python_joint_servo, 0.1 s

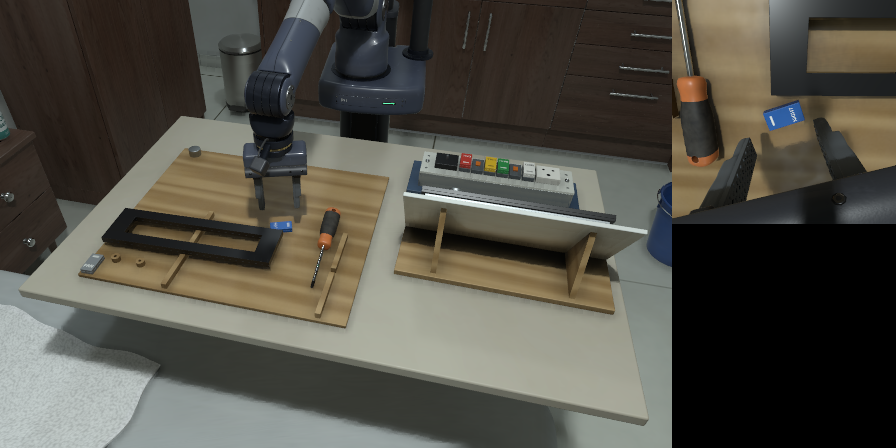R joints 9 65 43 0 73 -22, 682 -93 77, 0 1 -100, 23 -97 -1, 55. Torso joints 492. Base. Camera 1483 125 715, -76 -10 -64, -14 99 0
arm.servo_j([0.151, 1.128, 0.746, 0.007, 1.267, -0.385])
arm.gripper.move(0.055)
torso.move(0.492)
base.move(0.000, 0.000, 0.000)

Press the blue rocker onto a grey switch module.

arm.servo_j([0.149, 1.143, 0.748, 0.001, 1.247, -0.382])
